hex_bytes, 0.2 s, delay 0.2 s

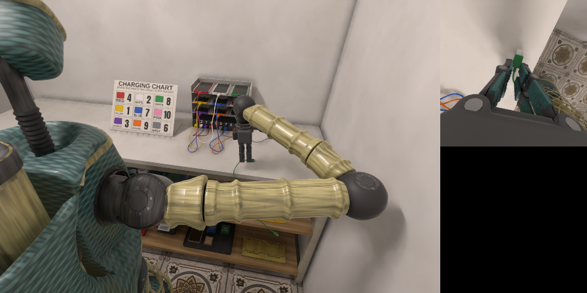R 125 574 824, 11 99 -1, -11 0 -99, 15. Base. Camera 1392, 1 54 84, 100 -3 0

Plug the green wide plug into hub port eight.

800800800800800800F37800800800
